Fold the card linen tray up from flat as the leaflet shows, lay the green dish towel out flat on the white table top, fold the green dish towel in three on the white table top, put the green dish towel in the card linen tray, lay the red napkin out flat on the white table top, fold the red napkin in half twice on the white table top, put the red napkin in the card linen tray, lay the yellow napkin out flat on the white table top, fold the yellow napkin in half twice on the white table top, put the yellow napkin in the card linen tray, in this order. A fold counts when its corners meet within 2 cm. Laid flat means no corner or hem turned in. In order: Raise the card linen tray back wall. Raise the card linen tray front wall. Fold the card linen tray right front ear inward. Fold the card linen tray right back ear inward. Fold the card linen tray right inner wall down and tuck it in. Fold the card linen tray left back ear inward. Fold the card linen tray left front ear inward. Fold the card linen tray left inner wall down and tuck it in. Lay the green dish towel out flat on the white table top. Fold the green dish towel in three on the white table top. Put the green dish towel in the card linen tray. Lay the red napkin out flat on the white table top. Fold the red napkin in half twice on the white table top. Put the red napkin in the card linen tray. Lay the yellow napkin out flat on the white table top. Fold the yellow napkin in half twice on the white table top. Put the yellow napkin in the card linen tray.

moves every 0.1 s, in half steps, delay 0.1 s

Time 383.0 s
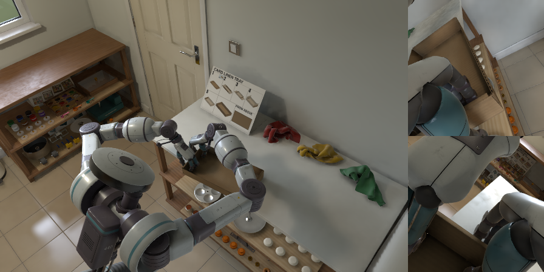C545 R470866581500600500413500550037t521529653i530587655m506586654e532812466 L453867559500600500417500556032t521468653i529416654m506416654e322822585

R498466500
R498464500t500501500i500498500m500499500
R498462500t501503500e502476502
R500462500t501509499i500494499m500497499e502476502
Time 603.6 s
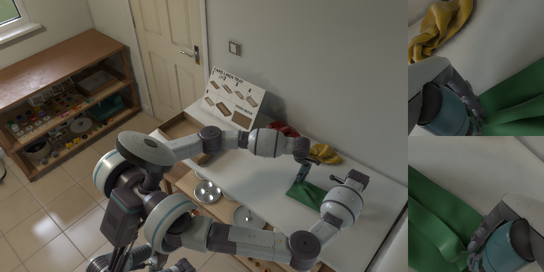C545 R645864478475591468556541572000t523550651i530571653m506570653e571797392 L605863524475591468444459428000t522448651i530431654m506434653e489802545

R502498502506500497500t500505499i500495499m500498500 L500498502505500495500t500505501i500499500m500495501
R502498502506500497500t499497501i500500501m500502500 Lt500507501i500498500
R500498502506500497500t498491502i500504501m500504501 L502498502506500497500t500511502i500494501m500492502
R500500502505500495500i500503501 L502498502506500497500t500505501i500497500m500497501
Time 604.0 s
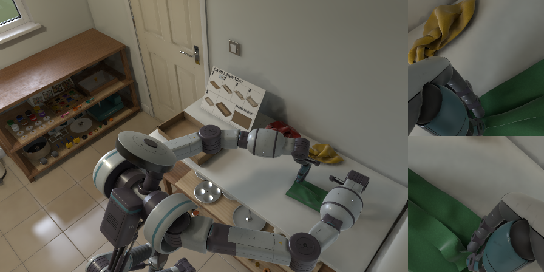C545 R646863479477593471557537574001t523549652i530571654m506571654e570797390 L605863524477593470443463427004t522453652i530429654m506430654e489802546

R500500502t499491502i500506501m500505501 L502498502505500495500t500505500i500496500m500495500
R500500502504500497500t500497500i500502500m500502500 Lt500501500i500499500m500499500
R502498502506500497500t500496500i500504500m500504500 L501496504504500497500t500504500i500496500m500496500e497490507
R502500502505500495500t500500499i500500499m499500500 L502496502506500497500t500502500i500498500m500498500
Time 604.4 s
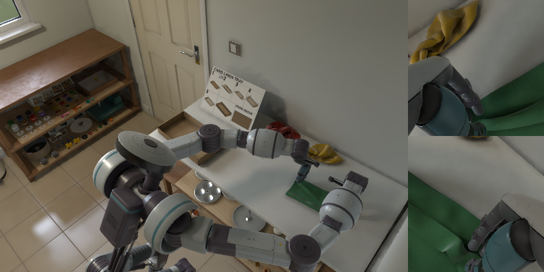C545 R646863480480594474558533575015t521540653i530576655m506576654e570798388 L606863525480594474442467426014t522459653i530425655m506425654e488801547

R505500505507500495500t500496500i500503500m500503500 L505496503507500495500t500505500i500496500m500496500
R506498513507500495500t500498500m500501500 L507500505507500495500t500502500i500499500m500499500
R511498517509500495500t500497500i500504500m500503500 L507500509507500493500t500503500i500497500m500497500
R511498517509500493500i500502500m500502500 L507500509509500493500
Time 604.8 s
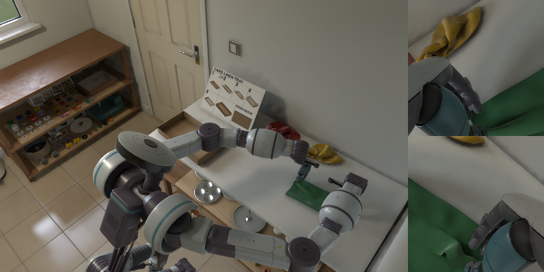C545 R647863481483596478559527576021t521537653i530578655m506578655e569798387 L607862526483596478441473424021t521463653i530422655m506422654e488800548

R512498514511500492500t500498500i500502500m500502500 L506500513509500493500t500502500
R513496516511500490500t500498500m500502500e499496494 L506498511511500492500i500498500m500498500
R517496520511500490500 L506496515511500490500t500501500
R518494524513500490500t500498500i500502500m500502500 L508494515513500490500t500502500i500498500m500498500
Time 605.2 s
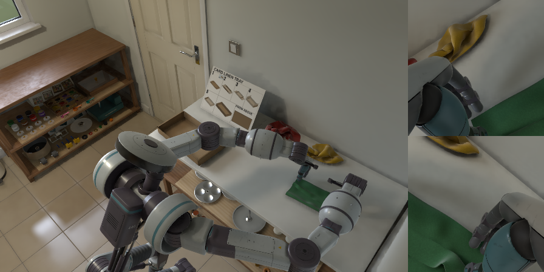C545 R650863485489598485560519578025t521535653i530581654m506581655e569799386 L609862528489598485440481422025t521465653i530419655m505419654e487799549

R522492525515500490500 L509490519513500490500
R528488526515500490500t500498500i500502500m500502500 L507486517513502490500t500502500i500498500m500498500
R532476525513500490500t500498500i500502500m500502500 L505472519513504490500t500502500i500498500m500498500e491474518
R528466526511500490500 L503460518513506490500
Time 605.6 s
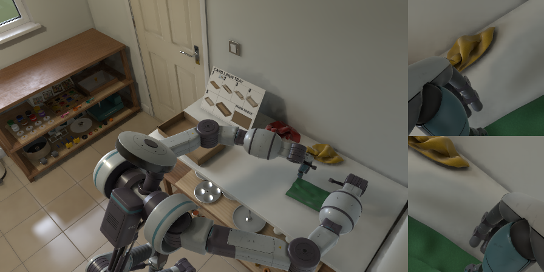C545 R656860491496600494561507579029t521533653i530583654m506583655e569800387 L610860533496600494438493422029t521467653i530417655m505417654e486798552

R518458513509500493500t501498500i500502500m500502500 L496454513509504493500t500502500i500498500m500498500
R510460498t501498500 L491458505505502495500t500502500
R506462487504500497500 L485464496502502500500
R503464481t500498500i500501500m500501500 L483466493500504500500t500502500i500499500m500499500
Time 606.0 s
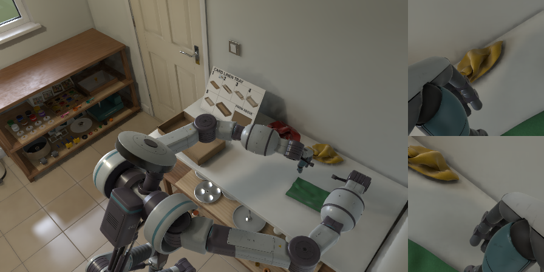C545 R660852493500600499561501579033t521531653i530585654m506585655e569799388 L610851535501600500436501423033t521469653i530415655m505415654e484792556

R503466477 L480468491
R500466476i500501500m500501500e496484484 L478468487m500499500e488476516
R500470472 L478472485500502502500e490476512
R499472468i500501500m500501500 L477472483t501501500i500499500e490478512
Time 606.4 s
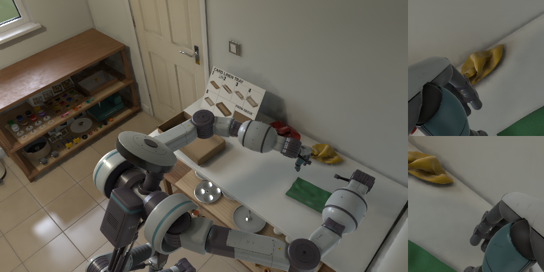C545 R660845488500600500561500579035t521530653i530586655m506586655e568797384 L605845533501600500435501424035t521470653i530414655m505414654e481788560

R495476468 L477476479
R493478469 L477480479498502500500
R497484480 L486486488
R499494492
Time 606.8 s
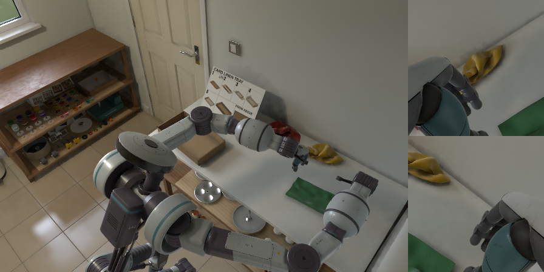C545 R659840482501600500561499579036t521530653i530586655m506587655e567795379 L601840529501600500433501425037t522471653i530413655m505414654e479784562

L500502500500500502500
hold
hold
hold
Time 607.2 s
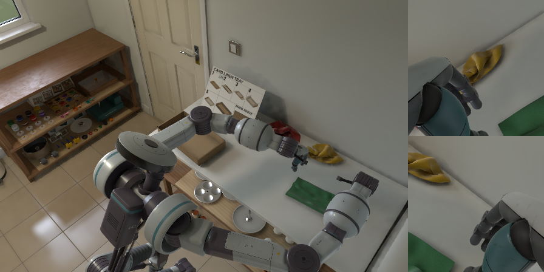C545 R659840481500600500561500579036t521530653i530587655m506587655e566795378 L601840529500600500433500425037t522471653i530413655m505414654e479784563

L498498500
L500498500
hold
hold
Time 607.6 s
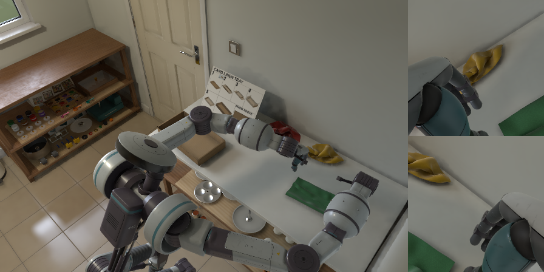C545 R659840481500600500561500579036t521530653i530587655m506587655e566795378 L600839529500600500433500425037t522471653i530413655m505414654e479784563

hold
R487508494506500497500t500498500i500502500m500502500 L494508487505498495500t500502500i500498500m500498500
R472516486511498492500 L490516475511498490500
R460526478515496490500t500496501i500503500m500503500 L486524462514496488500t500503500i500497500m500497500e505518495
